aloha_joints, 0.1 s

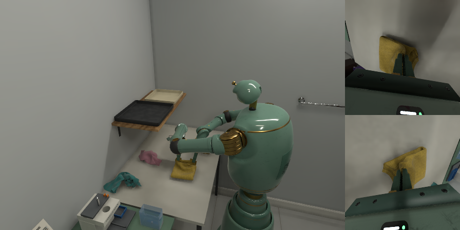R joints 74 9 -91 97 -131 69 -134, 386 128 72, -2 49 -87, -40 80 45, 4. L joints 80 21 -88 79 126 -141 -42, 484 179 72, -21 41 -89, 35 -81 -46, 5. Torso joints 304. Base. Camera -336 1103 1010, 62 -66 -43, -74 -67 -3
[1.389, 0.359, -1.542, 1.385, 2.201, -2.457, -0.734, 0.04, 1.300, 0.154, -1.594, 1.697, -2.293, 1.211, -2.346, 0.03, 0.304, 0.000, 0.000, 0.000]

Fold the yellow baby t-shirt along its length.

[1.370, 0.320, -1.545, 1.315, 2.190, -2.462, -0.761, 0.06, 1.272, 0.165, -1.586, 1.659, -2.241, 1.178, -2.403, 0.00, 0.304, 0.000, 0.000, 0.000]
